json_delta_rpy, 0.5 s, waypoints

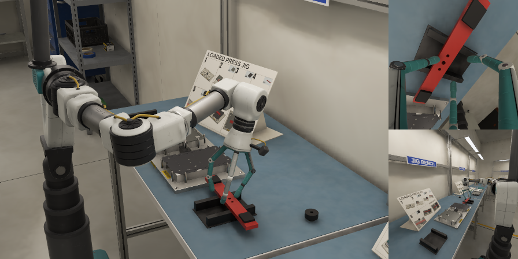R 405 -504 915, -28 0 -96, -96 0 28, 69, tips 0 -40 200, 36 21 200, -35 21 199. Base. Camera -158 -1678 1693, 34 85 -40, 92 -39 -3

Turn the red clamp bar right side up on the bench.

{"arm": {"position": {"x": -22.1, "y": -0.1, "z": 6.4}, "rotation": {"roll": 0.2, "pitch": -5.4, "yaw": 0.0}, "grip": 0.39, "thumb": {"thumb_x": 0.0, "thumb_y": -0.8, "thumb_z": -0.3}, "index": {"index_x": 0.2, "index_y": -0.2, "index_z": 0.0}, "middle": {"middle_x": 0.0, "middle_y": -0.1, "middle_z": -0.1}}, "base": {"forward": -0.1, "left": 0.0, "turn_left": 0.0}}
